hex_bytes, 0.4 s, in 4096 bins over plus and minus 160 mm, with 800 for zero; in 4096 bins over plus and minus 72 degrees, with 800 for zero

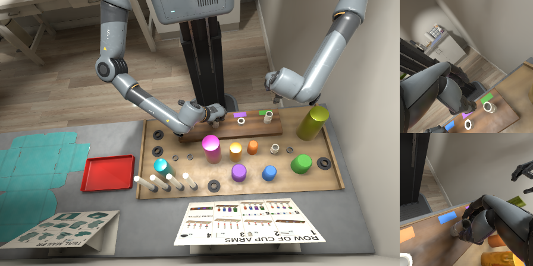R -46 842 469, 1 100 1, 83 -1 56, 27, tips 14 23 124, 25 67 124, 6 65 124, -14 43 56. L 195 713 494, -2 100 -1, -4 -1 -100, 50, tips 17 -14 123, 27 -79 124, 6 -81 125, -13 -40 67. Base. Camera 948, -12 89 43, 99 14 0

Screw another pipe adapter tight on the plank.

8187A568C8047FC8418B98177847FA80F8638078008708067FE7E385B889BBFAE78068029D07BA800800800800800800800800800800800800800800800
